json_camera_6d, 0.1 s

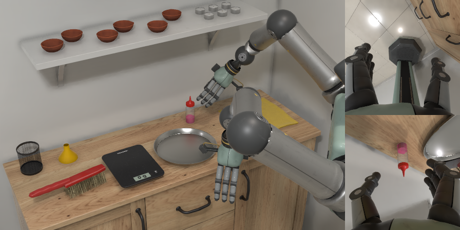R 136 -87 2054, -62 61 49, -16 51 -84, 100, tips 0 -60 145, 23 58 146, 0 58 146, -23 58 147. L 177 209 1562, 2 86 51, 29 -50 82, 126, tips 0 76 145, 23 -74 147, 0 -74 147, -23 -74 147. Camera 1929, -2 -86 -52
{"right": {"position": [0.136, -0.087, 2.054], "rotation": [0.770, 0.600, 0.218, -0.161, 0.513, -0.843], "gripper": 0.100, "thumb": [0.000, -0.060, 0.145], "index": [0.023, 0.058, 0.146], "middle": [0.000, 0.058, 0.146], "ring": [-0.023, 0.058, 0.147]}, "left": {"position": [0.177, 0.209, 1.562], "rotation": [-0.956, -0.135, 0.261, 0.293, -0.497, 0.817], "gripper": 0.126, "thumb": [0.000, 0.076, 0.145], "index": [0.023, -0.074, 0.147], "middle": [0.000, -0.074, 0.147], "ring": [-0.023, -0.074, 0.147]}}

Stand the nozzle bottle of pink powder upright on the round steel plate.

{"right": {"position": [0.132, -0.079, 2.058], "rotation": [0.770, 0.600, 0.218, -0.161, 0.513, -0.843], "gripper": 0.090, "thumb": [0.000, -0.053, 0.145], "index": [0.023, 0.053, 0.146], "middle": [0.000, 0.053, 0.146], "ring": [-0.023, 0.053, 0.147]}, "left": {"position": [0.177, 0.209, 1.562], "rotation": [-0.956, -0.135, 0.260, 0.293, -0.498, 0.816], "gripper": 0.126, "thumb": [0.000, 0.076, 0.145], "index": [0.023, -0.074, 0.147], "middle": [0.000, -0.074, 0.147], "ring": [-0.023, -0.074, 0.147]}}
